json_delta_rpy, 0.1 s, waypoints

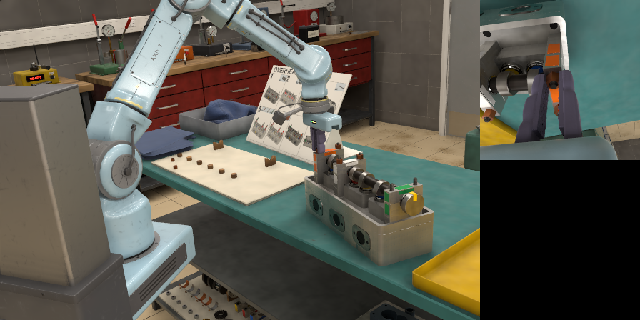R 449 -326 164, 0 0 -100, 66 75 0, 12. Base. Camera -688 -627 535, 87 39 -32, 38 -92 -9

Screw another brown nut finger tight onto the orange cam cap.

{"arm": {"position": {"x": 1.8, "y": -3.6, "z": 0.0}, "rotation": {"roll": 0.0, "pitch": 0.0, "yaw": -24.9}, "grip": 0.00}}
